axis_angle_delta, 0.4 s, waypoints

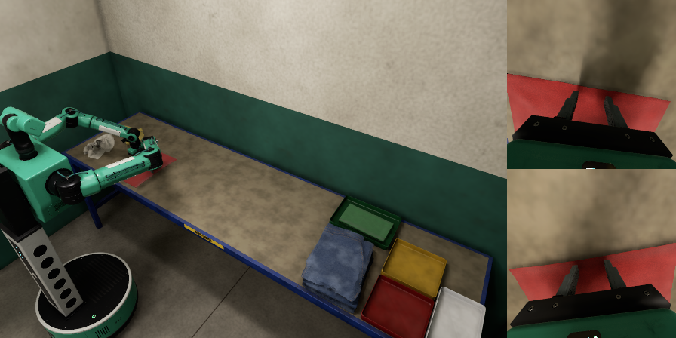R 674 -71 35, 0 0 -100, -100 1 0, 50. L 673 78 35, 0 0 -100, 100 -1 0, 51. Base. Camera -437 -1599 1470, 64 44 -63, 56 -83 0

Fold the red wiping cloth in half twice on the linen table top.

right position: 0.1 0.0 -2.0
left position: 0.1 0.0 -2.0
